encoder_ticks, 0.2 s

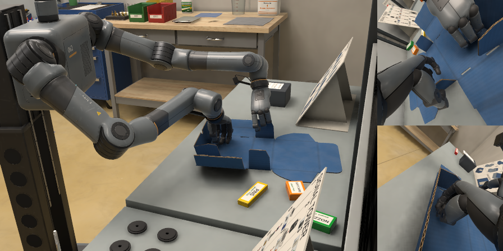R joints 42 18 -54 87 52 -59 -12, 549 96 814, 0 0 -100, 33 94 0, 0, tips 17 43 118, 24 51 120, 6 56 121, -14 65 120. L joints 57 25 -33 49 74 -75 -83, 709 154 851, 23 11 -97, 10 99 14, 25, tips 17 -18 108, 27 -75 109, 6 -44 75, -13 -41 67. Torso joints 655. Base. Camera 617 -1232 1477, -12 91 -41, 99 10 -5
2529,2258,1437,3035,2636,1378,1916,0,17,43,118,24,51,120,6,56,121,-14,65,120,2701,2332,1669,2605,2895,1192,1106,25,17,-18,108,27,-75,109,6,-44,75,-13,-41,67,655,0,0,2048

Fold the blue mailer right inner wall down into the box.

2522,2257,1435,3024,2640,1390,1906,6,16,28,124,25,66,125,6,67,125,-14,67,121,2708,2328,1669,2590,2898,1193,1099,25,17,-18,108,26,-75,109,6,-44,75,-13,-41,66,655,0,0,2048
